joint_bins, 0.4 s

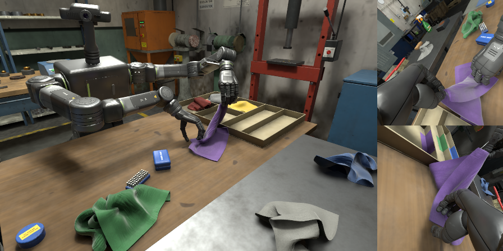R joints 96 -3 -91 88 47 -66 45, 503 191 817, 22 -8 -97, 64 77 8, 32, tips 15 23 124, 21 70 125, 4 71 125, -12 71 121, -27 73 109. L joints 94 65 -62 88 106 -69 -26, 568 316 965, 11 -13 -99, -66 73 -17, 0, tips 15 -45 122, 17 -60 127, 3 -53 125, -12 -49 122, -28 -51 109. Torso joints 170. Base. Camera 1093 -429 1272, -64 65 -42, 72 70 -2

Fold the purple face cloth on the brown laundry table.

129 128 129 128 129 127 127 90 128 128 128 129 129 129 129 128 128 128 128 128 128 128 128 129 128 127 128 129 128 128 0 128 128 128 128 128 128 128 128 128 128 128 128 128 128 128 128 128 128 128
